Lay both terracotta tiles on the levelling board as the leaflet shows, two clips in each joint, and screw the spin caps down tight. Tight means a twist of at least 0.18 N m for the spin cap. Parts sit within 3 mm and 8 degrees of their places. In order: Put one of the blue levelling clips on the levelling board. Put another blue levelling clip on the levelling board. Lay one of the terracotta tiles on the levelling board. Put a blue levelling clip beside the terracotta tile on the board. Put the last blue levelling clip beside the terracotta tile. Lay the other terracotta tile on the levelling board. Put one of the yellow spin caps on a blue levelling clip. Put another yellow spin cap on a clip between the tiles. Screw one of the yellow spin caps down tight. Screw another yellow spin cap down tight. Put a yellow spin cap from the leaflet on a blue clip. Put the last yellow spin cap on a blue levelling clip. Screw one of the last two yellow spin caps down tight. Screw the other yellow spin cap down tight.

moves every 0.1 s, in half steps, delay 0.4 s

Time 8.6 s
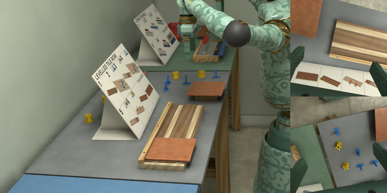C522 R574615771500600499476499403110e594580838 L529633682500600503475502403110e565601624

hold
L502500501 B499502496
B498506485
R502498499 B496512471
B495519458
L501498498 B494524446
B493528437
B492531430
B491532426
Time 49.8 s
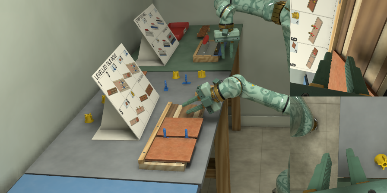C522 R577664757499600500400499499026e589613829 L519681657412543523541590490024e633677628

L505518489
L500508487
L496502486
L492500485
L490500486
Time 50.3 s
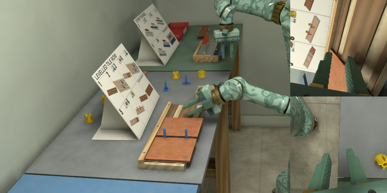C522 R578664757499600500400499499026e589613829 L519683657412543523541590490024e634678628

L488498486
L488498486
L491498487
L495500490
hold
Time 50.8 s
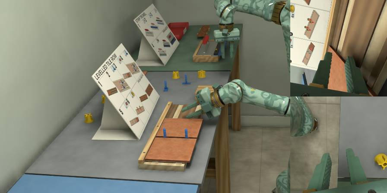C522 R578664757499600500400499499026e589613829 L518685653412543523541590490024e634677627

hold
hold
R500488500 L500492506
R500478500 L503480518e494496500
R502482501 L505456518499500498500
L507442512500500494500
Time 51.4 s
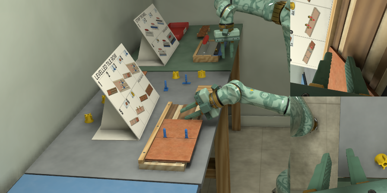C522 R578664757499600500400499499026e590613829 L516685651413543523542590490024e632675626

R502498501 L512444514499498481500
L521456521499494468507
L530464524498492464500
L536470526499492462500
L537476528500492460500
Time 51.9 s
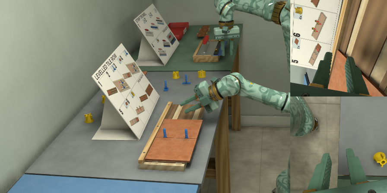C522 R578661757499600500400499499026e590612829 L517677654413545522544589490024e630673625

L540480533498492460500
L542484534495492461500
L544488534495492461500
L546494535497490461500
L546496533496490463500
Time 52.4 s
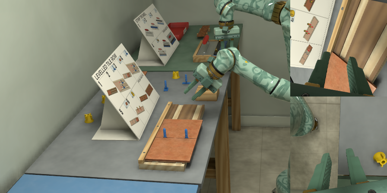C522 R578661757499600500400499499026e590612829 L525668660430570517570571494031e621663628

L537500528495492469500
L529502521497494476500e484464506
L524500524498496480500e487448488
L525500522498496480500e491402462
L533506521495494474500e492364464
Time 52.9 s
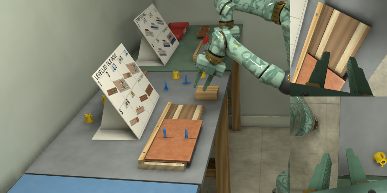C522 R578661757499600500400499499026e590612829 L536665669456589510590544499031e612652633

L542510519495490467500e492360491
L542514521494488465500e491388524
L534516519493488467500e490424541
L521512513496492478500e492460533
hold
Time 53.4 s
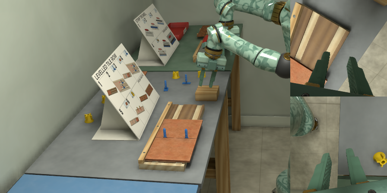C522 R578661757499600500400499499026e590612829 L542665675473596505596527501031e609632629

hold
hold
hold
hold
L502498501
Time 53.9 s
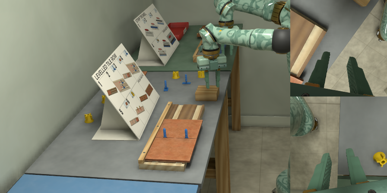C522 R578661757499600500400499499026e590612829 L550669679498600499600503509031e607614635

R499500502
hold
hold
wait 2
B502497498
B505493494
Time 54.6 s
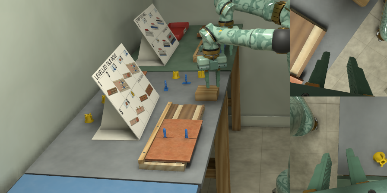C522 R577661757499600500400499499026e590612829 L550669680498600499600503509031e607614635

B508490491
B511487488
B514484485
B516481482
B518478479
B519476478
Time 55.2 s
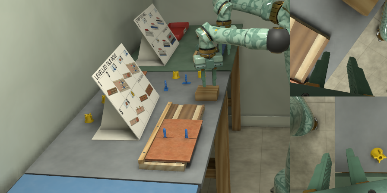C522 R575661761499600500400499500026e589612832 L547669684497600499600503507031e603614639

B521474477
B522473476
B522473475
B521473475
B521473475
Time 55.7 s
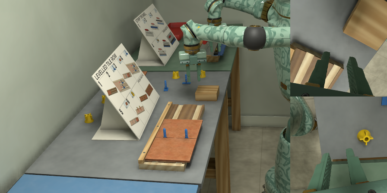C522 R566661779499600500400499508026e585612847 L531669704497600499600503500031e586614653

B521475476
B520476478
B518478480
B515481483
B513484485
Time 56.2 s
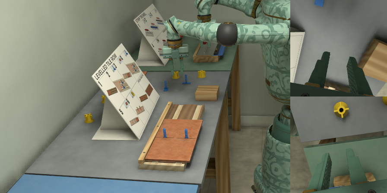C522 R557661801499600500401499517026e582612867 L515669730497600499600503490031e565614674

B511487488
B508491491
B505494495
hold
hold
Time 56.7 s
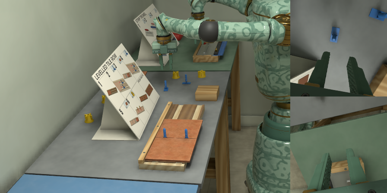C522 R551661818499600500403499524026e581612883 L505669750497600499599503484031e550614691

hold
hold
hold
L499524496
L498548491
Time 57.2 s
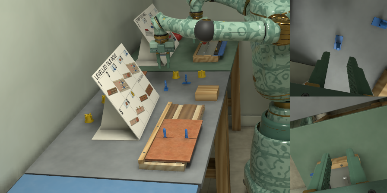C522 R550661821499600500403499525026e581612887 L503669753497600500598503483031e547614696

L499554489
L500544494
L501526498500498500500
hold
hold
hold
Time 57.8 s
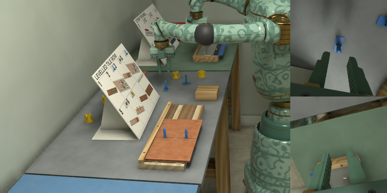C522 R550661821499600500403499525026e581612887 L503677752497600499598502483031e547619695

L510498503500516500500
L517496507500530500500
L520494510500536500500
L520492510500538500500
L522494511500538500500
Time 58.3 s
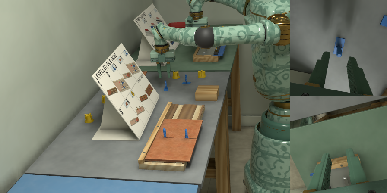C522 R550661821499600500403499525026e581612887 L503680752498600499598502482031e546621695

L522494511500538500500
L521494513500538500500
L522492511500538500500
L522492511500536500500
L522492511500536500500
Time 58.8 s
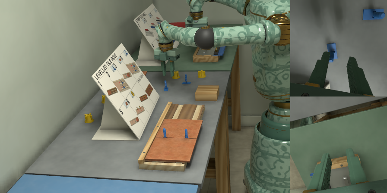C522 R550661821499600500403499525026e581612887 L508679754497600500587502450031e546621694

L524494511500538500500
L524496511500538500500
L524496511500536500500
L523494513500536500500
L523496513501538498500
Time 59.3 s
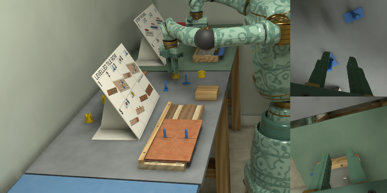C522 R550661821499600500403499525026e581612887 L513677757497600501567503426031e547622693

L524496511501538498500
L524498511500536500500e499514504
L522500511500536500500e500516506
L522504511500538500500e500516506
L522504511500538500500e500514506
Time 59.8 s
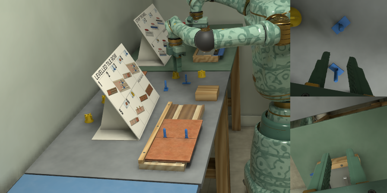C522 R550661821499600500403499525026e581612887 L519676761498600502534503406031e546623694

L522508511500536500500
L518510510500536500500
L515514507500534500500
L513514506500532500500
L507508504500520500500
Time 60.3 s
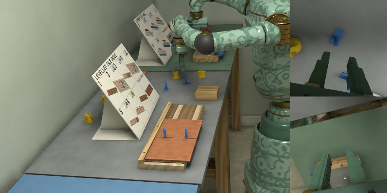C522 R550661821499600500403499525026e581612887 L524677763499600503503503400031e546627695

hold
hold
L502520501500496500500
L504542501499494502500
L504550499
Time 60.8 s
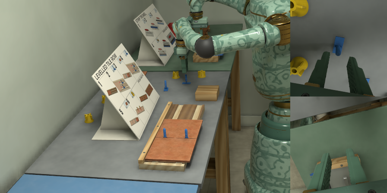C522 R550661821499600500403499525026e581612887 L527680765500600503474503403031e547631696

L502542499500498500500
L502524501
L502508501
hold
hold
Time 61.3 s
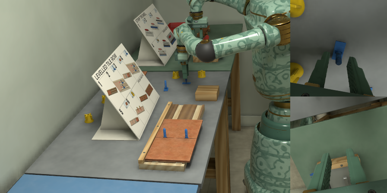C522 R550661821499600500403499525026e581612887 L528688765499600503477502403031e547636696

L500498500500500500470
hold
hold
hold
hold
hold
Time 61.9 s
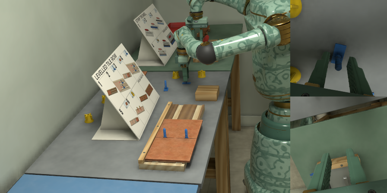C522 R550661821499600500403499525026e581612887 L528690765499600503477503403031e547638696

L500476494500498500500e498490493
L498454480500492500500e497474482
L491454453501480502500
L488468429501468504500
L486476414501462502500
L486478410501462502500
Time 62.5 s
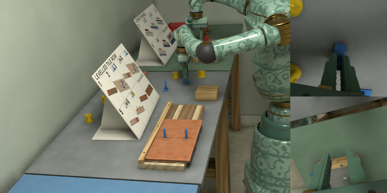C522 R550661821499600500403499525026e581612887 L528687765499600503479503402008e547637696

L484480409501462502500
L482482407501462502500e530490423
L483484405503462503500
L483486405503462503500
L481486404501462502500
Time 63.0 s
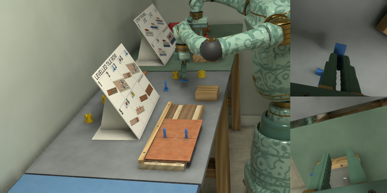C522 R550661821499600500403499525026e581612887 L524679744495600504509504400008e550630678

L481490404501462502500
L482492402503462503500
L482492402505462504500
L482494402505462504500
L483496405503462503500
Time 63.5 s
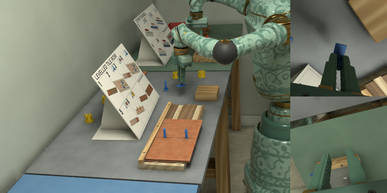C522 R550661821499600500403499525026e581612887 L520676719491599504543508410008e560627658

L483498405503462503500
L483500405505462504500
L482504407505462504500
L482508409505462504500
L483512411505462504500
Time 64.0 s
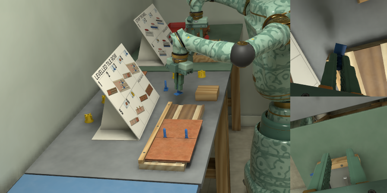C522 R550661821499600500403499525026e581612887 L515674696487599504569512428008e573626644

L484516416506464502500
L485518431506468502500
L490520449505474504500
L495512474501486502500
hold
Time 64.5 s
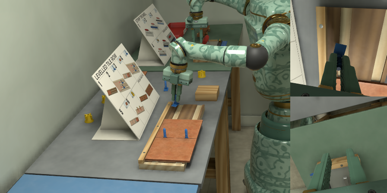C522 R550661821499600500403499525026e581612887 L510677669482598504590518461008e583627636

hold
L502498501500500500500
L502502499
L501514498
L501524496
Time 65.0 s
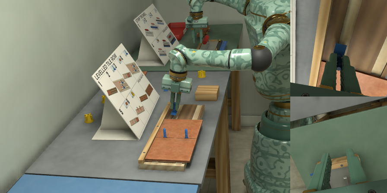C522 R550661821499600500403499525026e581612887 L508680660481598504595520475008e586628635

L503522497
L506512495
L505504497499500496500
L502502499499500489500
L499502498496500484500
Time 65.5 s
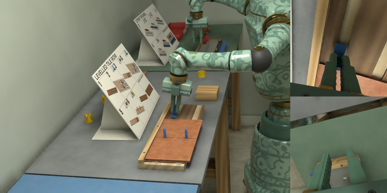C522 R550661821499600500403499525026e581612887 L509684659481598504595520475008e586629634

L499502498494500484500
L499500498494500486500
L497500495496500486500
L495500488
L495500482
